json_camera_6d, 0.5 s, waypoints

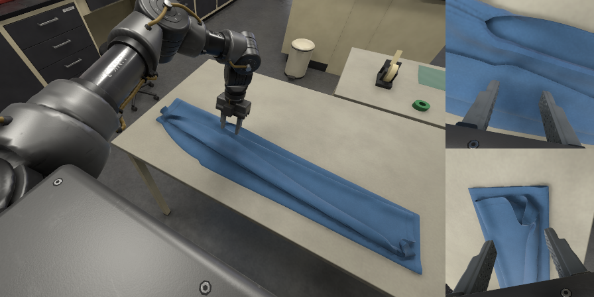R 503 229 436, -4 23 97, -40 89 -22, 60. L 28 -77 763, -9 72 68, 86 40 -31, 50. Base. Head 30 52. Camera 625, 0 -62 -79
{"right": {"position": [0.503, 0.229, 0.436], "rotation": [0.916, 0.398, -0.056, -0.400, 0.889, -0.224], "gripper": 0.060}, "left": {"position": [0.028, -0.077, 0.763], "rotation": [0.500, -0.562, 0.659, 0.862, 0.399, -0.313], "gripper": 0.050}, "base": [0.000, 0.000, 0.000], "head": [0.523, 0.906]}

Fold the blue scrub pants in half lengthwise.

{"right": {"position": [0.503, 0.229, 0.436], "rotation": [0.916, 0.397, -0.056, -0.399, 0.889, -0.224], "gripper": 0.060}, "left": {"position": [0.021, -0.037, 0.796], "rotation": [0.499, -0.562, 0.659, 0.862, 0.399, -0.313], "gripper": 0.050}, "base": [0.000, 0.000, 0.000], "head": [0.523, 0.906]}
